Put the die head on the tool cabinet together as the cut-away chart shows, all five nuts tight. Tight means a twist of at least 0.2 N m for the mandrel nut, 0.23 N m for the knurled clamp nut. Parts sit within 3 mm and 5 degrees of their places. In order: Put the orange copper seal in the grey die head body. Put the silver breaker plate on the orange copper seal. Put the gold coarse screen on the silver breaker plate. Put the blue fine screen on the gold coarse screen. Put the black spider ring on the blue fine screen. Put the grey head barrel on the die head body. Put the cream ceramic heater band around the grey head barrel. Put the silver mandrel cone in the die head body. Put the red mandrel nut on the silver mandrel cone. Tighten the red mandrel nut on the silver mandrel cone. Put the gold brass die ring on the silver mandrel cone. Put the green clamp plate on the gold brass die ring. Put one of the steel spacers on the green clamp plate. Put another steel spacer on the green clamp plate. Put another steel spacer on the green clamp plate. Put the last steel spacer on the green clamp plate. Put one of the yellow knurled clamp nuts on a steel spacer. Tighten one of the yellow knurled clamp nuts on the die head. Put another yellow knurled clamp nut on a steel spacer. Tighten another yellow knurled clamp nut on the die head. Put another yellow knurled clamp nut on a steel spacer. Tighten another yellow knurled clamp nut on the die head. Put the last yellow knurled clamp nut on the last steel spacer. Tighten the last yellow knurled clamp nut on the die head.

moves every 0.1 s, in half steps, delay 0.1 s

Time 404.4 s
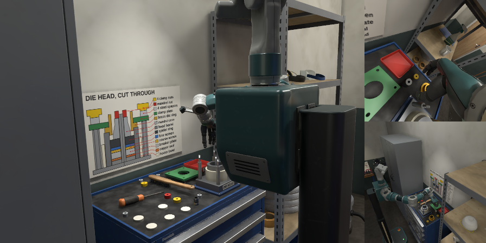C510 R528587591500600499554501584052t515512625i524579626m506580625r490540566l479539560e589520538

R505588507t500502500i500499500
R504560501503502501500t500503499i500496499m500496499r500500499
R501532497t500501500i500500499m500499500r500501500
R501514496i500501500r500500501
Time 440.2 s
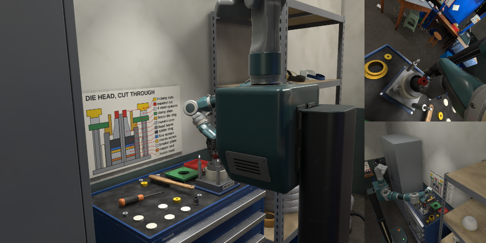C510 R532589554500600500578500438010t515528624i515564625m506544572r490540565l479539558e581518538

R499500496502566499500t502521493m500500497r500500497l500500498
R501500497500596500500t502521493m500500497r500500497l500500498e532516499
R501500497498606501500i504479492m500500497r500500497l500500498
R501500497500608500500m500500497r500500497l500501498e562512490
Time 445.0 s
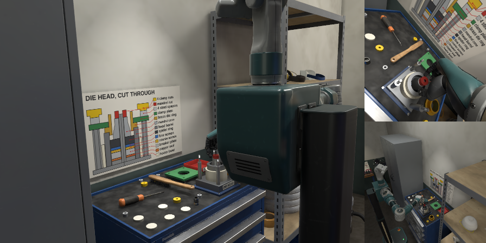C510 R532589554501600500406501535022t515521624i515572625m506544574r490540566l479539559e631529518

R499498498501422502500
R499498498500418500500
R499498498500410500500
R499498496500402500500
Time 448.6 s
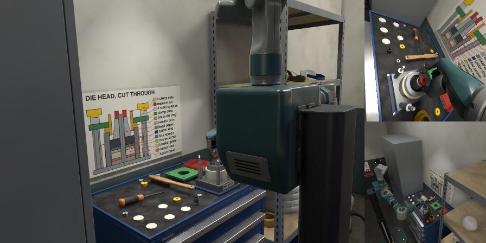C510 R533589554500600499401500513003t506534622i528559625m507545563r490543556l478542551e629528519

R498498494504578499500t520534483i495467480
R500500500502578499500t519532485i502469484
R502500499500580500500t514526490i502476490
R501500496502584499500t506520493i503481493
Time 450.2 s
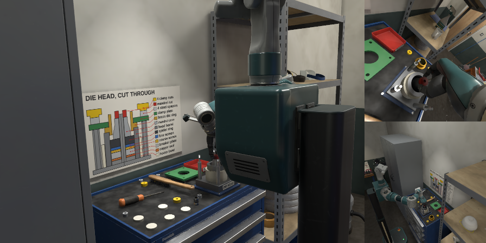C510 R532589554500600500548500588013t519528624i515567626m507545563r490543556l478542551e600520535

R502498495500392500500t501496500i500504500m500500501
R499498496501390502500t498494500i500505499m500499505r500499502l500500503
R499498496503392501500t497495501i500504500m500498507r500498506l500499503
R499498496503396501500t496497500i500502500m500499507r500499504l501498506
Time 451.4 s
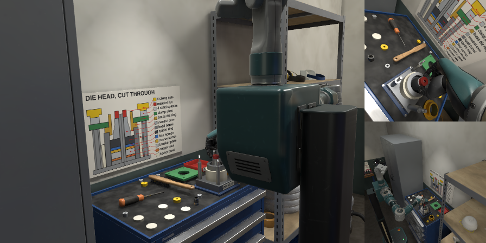C510 R532589554500600500408500538016t515525624i515568625m506543574r490540566l479539560e631529518

R501498496500504500500t500503500i500495500
R499498496500504500500i500499500
R499500496500504500500t500503500i500500499
Rt500499500i500497499
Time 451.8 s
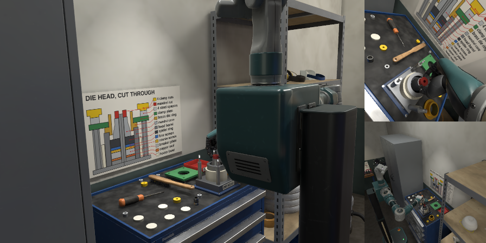C510 R532589554500600500409500541012t516528624i515567626m506543575r490540566l479539560e631529518

Rt501514496i503482495m500500498r500500499l500500499
R501498497t502528489i505469487m500500497r500500497l500500497
Rt504537483i507461480m500500497l501500497
Rt503533486i505466484m500500497r500500497
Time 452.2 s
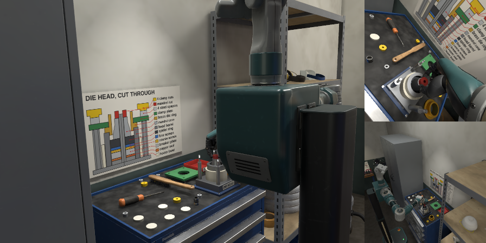C510 R532589554500600500409500541009t516530623i517564625m506544572r490540563l479539557e631529518

R501498497500518500500t504536484i506463481m500500497r500500497l501501498
R504498499500546500500t505536483m500500497l501500498
R504498501500566500500m500500497r500500497l500500498
R503498501502574499500m500500497l500500498
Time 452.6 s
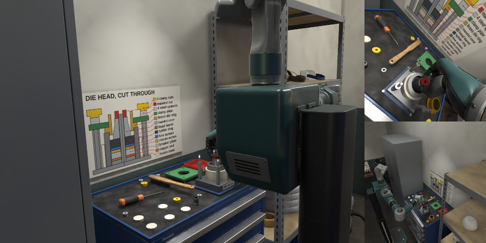C510 R532589554500600499419500558008t513531623i517563625m506544569r490540561l479540555e631529518

R503500501502574499500m500500497r500501497l500500498
R504498501502574499500
R505498502502556499500t509535483m500500497l500501498
R507498502501530497500t510535483m500501498r499501498
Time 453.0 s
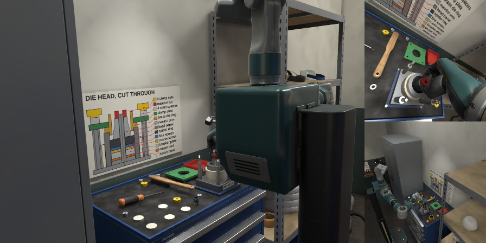C510 R531589554499600500457500590007t511531623i517563625m506544565r490541558l479540553e626528522

hold
hold
R508498499499528498500t511536482i506465481m500501499r500502499l500501499
R508498499499552498500
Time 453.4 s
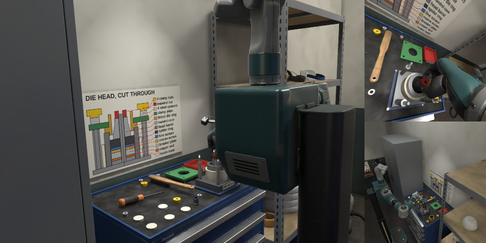C510 R531589554499600500465500594008t512531623i517562625m506545563r490541556l478541551e623527524

R506500500499564498500e443482531
R508498499502562499500
R510498498501542497500t511535483
hold
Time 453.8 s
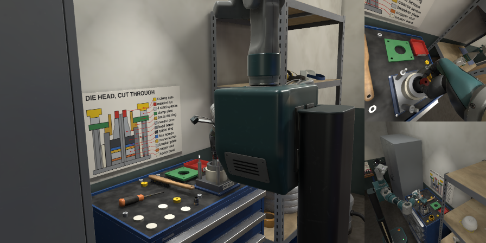C510 R531589554499600500506500600008t512531623i517562625m506545563r490543556l478542550e612524530

hold
R509498497499506498500t509527489i503473487
R509498497499508498500t503510497i501490497
Rt499500500i499500500
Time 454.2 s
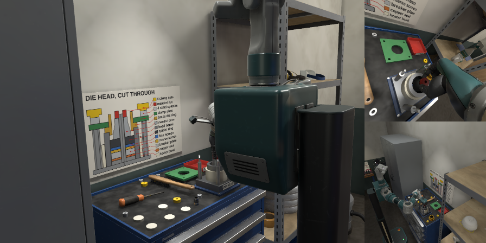C510 R531589554499600500508500600008t514530623i519562625m506545563r490543556l478542550e612524531

R508494497499506498500t499499500i499501500
R507480495t499499500i499501500
R501462496t499499499i500501499
R497454497t500494500i499504500m500499502r500499501l500499501
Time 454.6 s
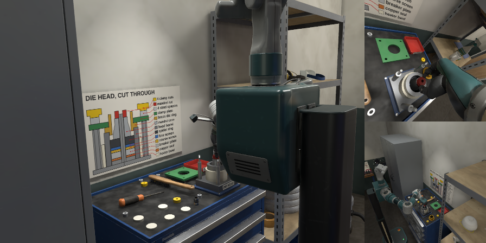C510 R533585554500600499511501599012t513528623i518565625m506545563r490543556l478542550e612523530

R495458498t501493500i498506500m500499505r500499502l501497503
R497476497t502495501m500500506r500498506l500499504
R499490496m500500506r500499504l501499503
R501498497m500500506l501500505
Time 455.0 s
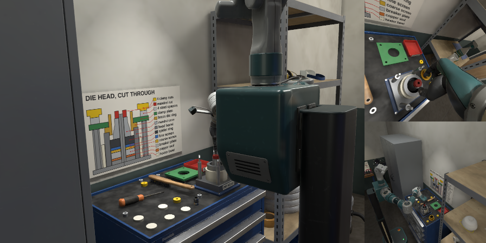C510 R532580554500600499511501599021t514522624i516571625m506545568r490541560l478540554e612522530

Rm500499505r500498503
Ri499501500r500500502l500500501
Rt500497501i500505501m500499505
Rt500487502i502516502m499503521r500501501
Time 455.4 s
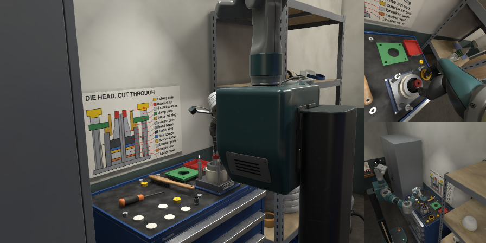C510 R532580554500600499511501599022t514521624i515572625m506544574r490540563l479539557e612522530

Rt500475500i506526500m498523542r500500502l500500501
Rt501472498i507526498m500554544l500500502
Rt501479497i506516497m501553527r500500502
Ri503508498m502538508r500500502l501500502
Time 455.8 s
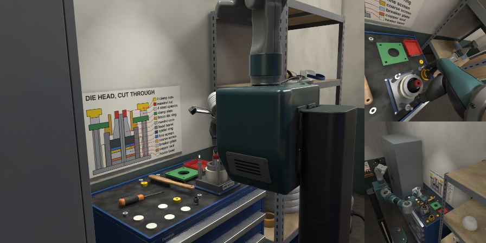C510 R532580554500600499511501599082t515494625i522601626m505580623r490541564l478539558e612522530

Rt500497499m501517500
hold
R501494496
R501474496
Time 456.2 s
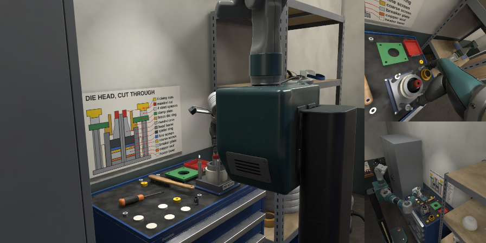C510 R532580554500600499511501599096t515488623i523606624m506606625r490541566l479539560e612522530

R504458501502502499500t500503501i500497501m500497500
R523470523502506499500t500507502i500498500m500498500
R541500549500512500500t500514503i500496501m500495501r500500498l500500498
R554540566500514500500t500505500i500495500m500496500r500499500l500499500
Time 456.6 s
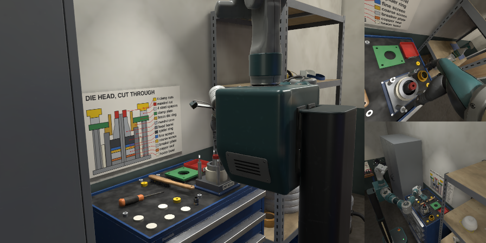C510 R536575560500600500516500599093t515495625i523603625m506603625r490541566l479539559e616523529

R557572569500514500500t500503500i500493501m500495500l500500501
R556588567500514500500t500500499m500496500r500500501l500500501
R553590564503514501500t500503500i500495500m500493500e514514491
R551586562503514501500m500495500e504510499
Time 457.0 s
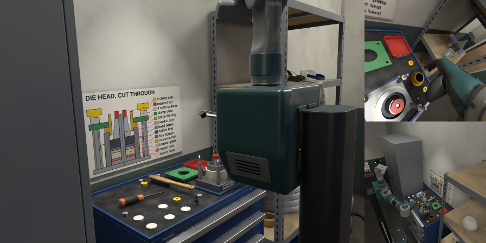C510 R547589573500600499524501597084t515499625i523596626m506598626r490540566l479539560e620526526

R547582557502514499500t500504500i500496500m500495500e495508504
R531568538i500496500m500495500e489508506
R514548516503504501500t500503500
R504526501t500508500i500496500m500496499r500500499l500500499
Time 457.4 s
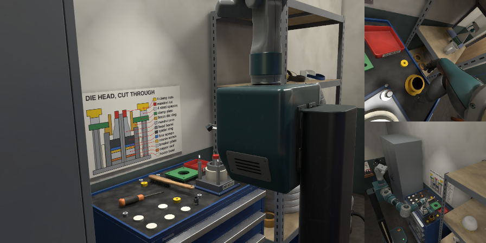C510 R555605583500600500532500595073t515503625i523591626m506591625r490540566l479539560e619528527

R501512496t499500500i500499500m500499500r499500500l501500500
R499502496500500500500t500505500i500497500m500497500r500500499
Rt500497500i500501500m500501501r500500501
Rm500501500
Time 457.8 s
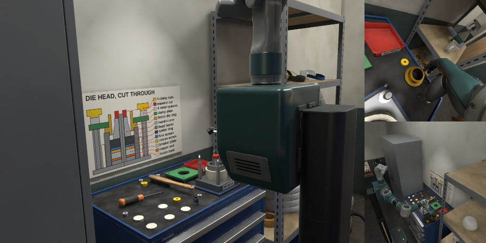C510 R555608583500600500532500595066t515507625i523588626m506588625r490540566l479539560e618528527

hold
R499494496
R498478494
R497464499500502500500
R490474521500514500500
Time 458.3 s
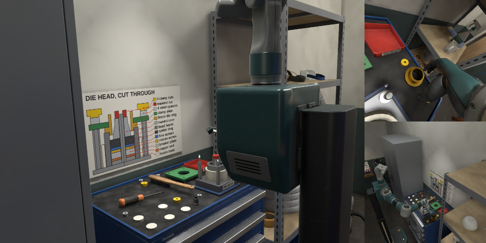C510 R555605583500600500532500595070t515504625i523589626m506589625r490540567l479539560e619528527

R485494540500526500500
R485516535500522500500
R493526515
R502522499
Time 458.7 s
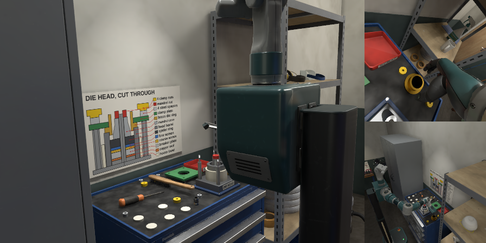C510 R552605590500600500544501590070t515504625i523589626m506589625r490540567l479539560e612528531

R503508497502500499500
R501500496
R499500496
hold
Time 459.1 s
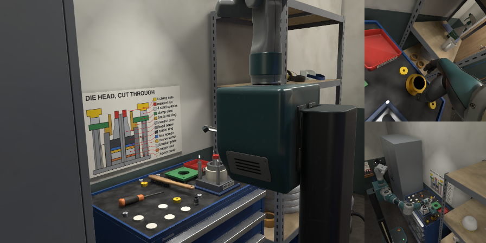C510 R553608590500600500545500589070t515504625i523589626m506589625r490540567l479539560e611529531

hold
R502516499
R502532499e488504507
R502540499e480502509
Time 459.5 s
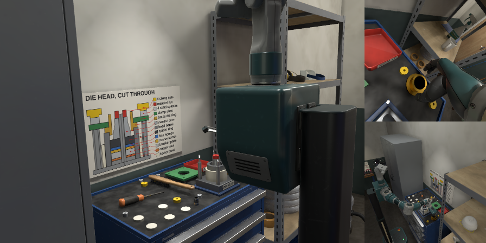C510 R552609590500600500545500589070t515504625i523589626m506589625r490540567l479539560e610529531

R500532500t500501500i500498500m500497500e487504505
R499520498t500506500i500492500m500492500
R501508496t500510500i500489500m500488500
Rt500510500i500489500m500488500
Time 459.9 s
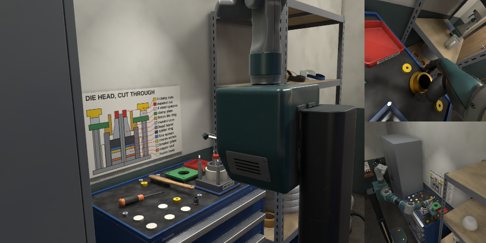C510 R553616591500600500545500589065t515506625i523586626m506586625r490540567l479539560e607530533

Rt500509500i500495500m500495500
Rt500498500i501500500m500499500
Rt500509498i500496499m500495498r500500498l500500499
R501494497t501520496i499490498m500489497r500500497l500500497
R501474497t502528494i499486498m500486496r500500497
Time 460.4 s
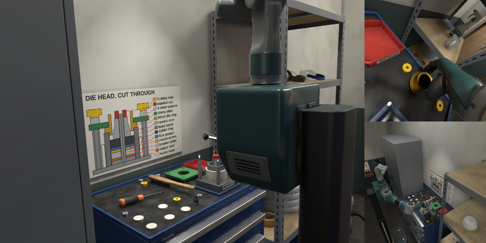C510 R553616591500600500545500589049t515513624i524577625m506578625r490540566l479539559e607530533

R501446497r500500497l501500497
R499408496t502529494i498484498m500483496r500500497
R497382491i498484497r500500497l501501498
R492366484i498485497r500500497l500500498
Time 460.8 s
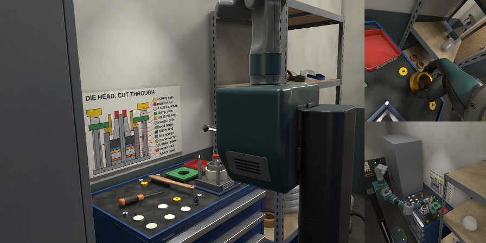C510 R553604591500600500545500589047t516514624i524576626m506577625r490540562l479539556e611528531

R486368473t501527494i499487497m499486496r500500497l500500498
R471384451t501525495i499489497m499487496l500500498e503476497
R457406424t501522496i499490498m500488497r500501498l500501498e494476502
R447430402t501521497m500489497e481476507
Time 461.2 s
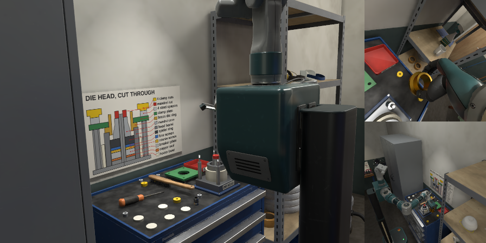C510 R547577581500600501545500589047t516514624i524576625m506577626r491540558l479540553e614522529

R443450391r499501498l500501499
R440470390i498490499r499501499l500501499
R443492395t501522496
R455542423t501523496r500502499l500501499
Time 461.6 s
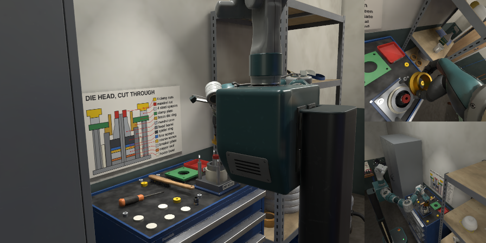C510 R536571560500600501545499589048t516513625i524576626m506577626r490541557l478541551e607519532

R473582455
R489586481e482516509
R495560491
R499528496t501521496i499490498
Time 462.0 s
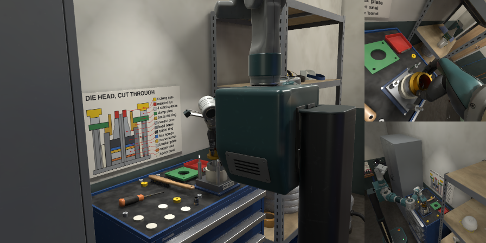C510 R532585555500600500545500589048t516514625i524576626m506577626r490543556l478542551e602521534

R500510494
hold
Rt501523496m500488497
hold
Rt501524496i499489498
R499496498498500501500m500488496
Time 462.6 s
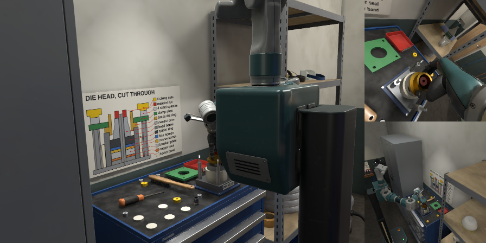C510 R532588554500600500545500589048t516514624i524576626m506577626r490543556l478542551e601522535

R503500503489500504500
R505502507482500509500t501523496
R506504504
R504502499494500502500
